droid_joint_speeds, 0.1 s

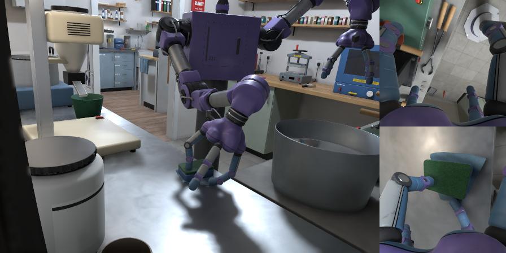R joints 46 -9 61 29 -150 -1, 688 -273 31, -10 -41 -91, 50 76 -40, 57, tips 0 -39 179, 146 0 158, -1 37 178, -146 0 157. L joints -1 137 118 -70 81 -93, 444 406 299, 0 0 -100, 0 -100 0, 195, tips 0 110 179, 110 0 179, 0 -110 179, -110 0 179. Camera 1398 -534 414, -91 27 -31, 27 96 7

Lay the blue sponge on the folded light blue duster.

[0.00, 0.00, 0.01, 0.01, -0.01, 0.00, 0.70, 0.000, 0.000, 0.000, 0.000, 0.000, 0.000, 0.002, 0.013, 0.007, 0.000, 0.000, 0.000, 0.01, -0.01, 0.00, -0.01, 0.01, 0.00, 0.00, 0.000, 0.000, 0.000, 0.000, 0.000, 0.000, 0.000, 0.000, 0.000, 0.000, 0.000, 0.000]
